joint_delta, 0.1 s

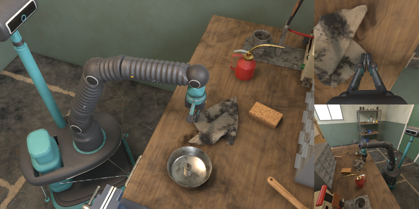R joints 40 19 65 0 96 -94, 482 -355 836, 0 0 -100, -81 59 0, 2. Torso joints 148. Camera 135 -962 1804, 19 59 -78, 93 -37 -5

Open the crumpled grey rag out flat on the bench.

R497509470500521513498
